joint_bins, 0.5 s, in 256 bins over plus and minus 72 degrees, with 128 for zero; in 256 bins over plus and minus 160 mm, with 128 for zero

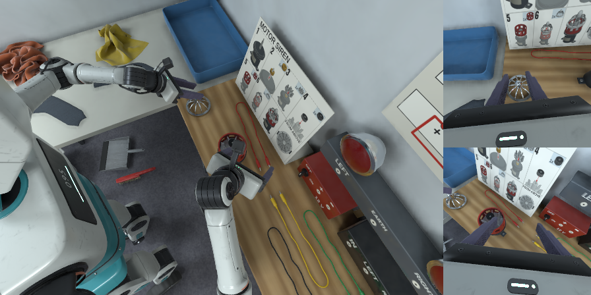R joints 52 40 -40 123 -134 91 38, 540 -151 193, 63 22 -74, 32 -95 0, 108. L joints 48 49 -53 115 -146 73 50, 583 217 103, 69 -7 -72, -10 -99 0, 46. Torso joints 380. Camera 315 -327 865, 24 35 -90, 80 -60 -2

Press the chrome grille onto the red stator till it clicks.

121 148 142 124 145 117 112 215 128 128 128 128 128 128 128 92 128
